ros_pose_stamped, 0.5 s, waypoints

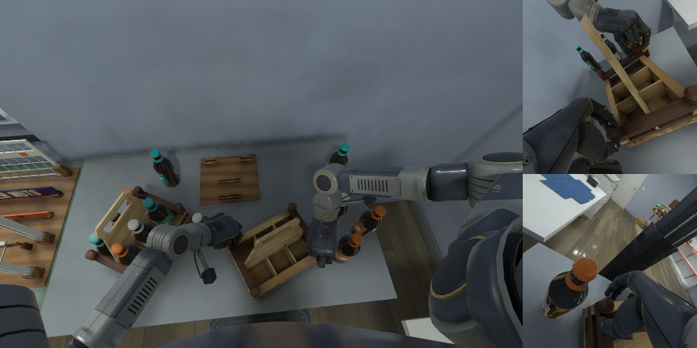R 258 -196 111, 0 0 -100, -98 18 0, 38, tips 15 20 124, 23 73 125, 7 73 125, -10 40 66, -22 39 59. L 307 66 110, 0 0 -100, -53 85 0, 20, tips 14 -27 124, 24 -62 125, 6 -62 125, -10 -43 56, -22 -42 51. Base. Head -6 60. Camera 99 -7 854, 49 -5 -87, -10 -99 0
right_pose: {position: {x: 0.2582, y: -0.1962, z: 0.1109}, orientation: {x: 0.641, y: -0.767, z: -0.002, w: 0.000}}
right_gripper: {position: 0.0378}
right_thumb: {thumb_x: 0.0150, thumb_y: 0.0203, thumb_z: 0.1244}
right_index: {index_x: 0.0234, index_y: 0.0732, index_z: 0.1250}
right_middle: {middle_x: 0.0066, middle_y: 0.0729, middle_z: 0.1248}
right_ring: {ring_x: -0.0102, ring_y: 0.0400, ring_z: 0.0660}
right_little: {little_x: -0.0215, little_y: 0.0395, little_z: 0.0593}
left_pose: {position: {x: 0.3071, y: 0.0657, z: 0.1098}, orientation: {x: 0.274, y: -0.962, z: 0.002, w: 0.001}}
left_gripper: {position: 0.0196}
left_thumb: {thumb_x: 0.0144, thumb_y: -0.0274, thumb_z: 0.1243}
left_index: {index_x: 0.0241, index_y: -0.0617, index_z: 0.1255}
left_middle: {middle_x: 0.0056, middle_y: -0.0622, middle_z: 0.1247}
left_ring: {ring_x: -0.0103, ring_y: -0.0426, ring_z: 0.0559}
left_little: {little_x: -0.0217, little_y: -0.0415, little_z: 0.0511}
base: {forward: 0.0000, left: 0.0000, turn_left: 0.000}
head: {pan: -0.100, tilt: 1.050}

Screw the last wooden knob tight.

right_pose: {position: {x: 0.2550, y: -0.1972, z: 0.1114}, orientation: {x: 0.639, y: -0.769, z: -0.002, w: 0.001}}
right_gripper: {position: 0.0225}
right_thumb: {thumb_x: 0.0151, thumb_y: 0.0290, thumb_z: 0.1244}
right_index: {index_x: 0.0234, index_y: 0.0657, index_z: 0.1250}
right_middle: {middle_x: 0.0066, middle_y: 0.0653, middle_z: 0.1248}
right_ring: {ring_x: -0.0102, ring_y: 0.0400, ring_z: 0.0661}
right_little: {little_x: -0.0214, little_y: 0.0395, little_z: 0.0594}
left_pose: {position: {x: 0.3072, y: 0.0658, z: 0.1101}, orientation: {x: 0.271, y: -0.963, z: 0.001, w: 0.000}}
left_gripper: {position: 0.0042}
left_thumb: {thumb_x: 0.0158, thumb_y: -0.0393, thumb_z: 0.1213}
left_index: {index_x: 0.0231, index_y: -0.0534, index_z: 0.1231}
left_middle: {middle_x: 0.0056, middle_y: -0.0584, middle_z: 0.1231}
left_ring: {ring_x: -0.0106, ring_y: -0.0420, ring_z: 0.0560}
left_little: {little_x: -0.0211, little_y: -0.0407, little_z: 0.0520}
base: {forward: 0.0001, left: 0.0000, turn_left: 0.000}
head: {pan: -0.102, tilt: 1.049}
